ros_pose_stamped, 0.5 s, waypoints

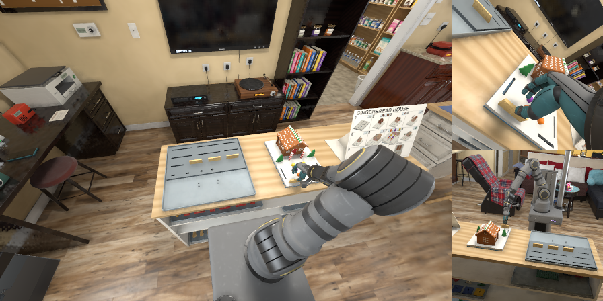R 337 -260 918, 6 -2 -100, 100 -4 6, 27, tips 12 20 105, 20 59 106, 5 59 106. Base. Camera 15 144 1555, 64 -11 -76, -17 -98 0
pose: {position: {x: 0.3371, y: -0.2603, z: 0.9176}, orientation: {x: 0.721, y: 0.692, z: 0.016, w: 0.029}}
gripper: {position: 0.0267}
thumb: {thumb_x: 0.0124, thumb_y: 0.0197, thumb_z: 0.1048}
index: {index_x: 0.0199, index_y: 0.0590, index_z: 0.1060}
middle: {middle_x: 0.0051, middle_y: 0.0589, middle_z: 0.1055}
base: {forward: 0.0000, left: 0.0000, turn_left: 0.000}

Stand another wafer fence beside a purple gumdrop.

pose: {position: {x: 0.3918, y: -0.0799, z: 0.9456}, orientation: {x: 0.718, y: 0.685, z: 0.017, w: -0.125}}
gripper: {position: 0.0294}
thumb: {thumb_x: 0.0125, thumb_y: 0.0181, thumb_z: 0.1048}
index: {index_x: 0.0196, index_y: 0.0602, index_z: 0.1060}
middle: {middle_x: 0.0051, middle_y: 0.0601, middle_z: 0.1055}
base: {forward: 0.0000, left: -0.0001, turn_left: 0.000}
